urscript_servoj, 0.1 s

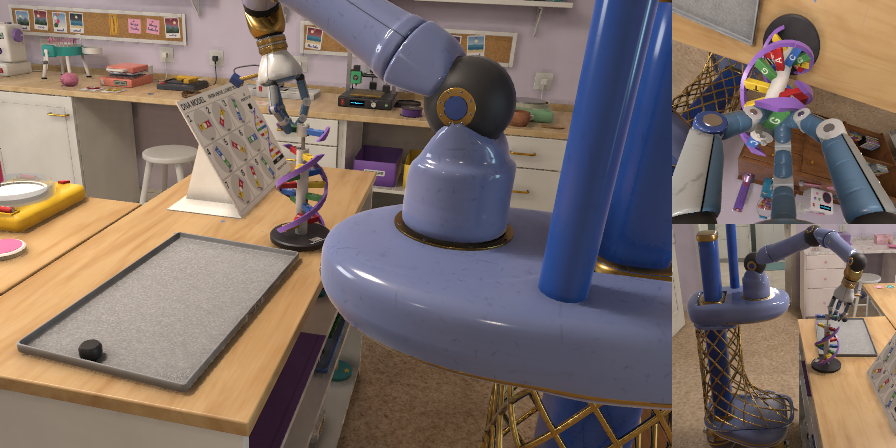R joints 18 60 -57 66 34 88 36, 396 -392 1010, -31 9 -95, -25 -97 -1, 6, tips 0 -23 146, 5 2 146, -6 2 146. Torso joints 589. Base. Camera 84 736 1270, 17 -91 -38, -98 -20 4
servoj([0.3104, 1.0529, -1.0022, 1.1569, 0.5894, 1.5344, 0.6268])
rq_move(243)
set_thumb([0.000, -0.023, 0.146])
set_index([0.005, 0.002, 0.146])
set_middle([-0.006, 0.002, 0.146])
set_torso([0.589])
set_base([0.000, 0.000, 0.0000])

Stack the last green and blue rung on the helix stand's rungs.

servoj([0.3139, 1.0573, -0.9924, 1.1625, 0.5996, 1.5220, 0.6246])
rq_move(233)
set_thumb([0.000, -0.007, 0.140])
set_index([-0.015, -0.009, 0.132])
set_middle([0.015, -0.009, 0.131])
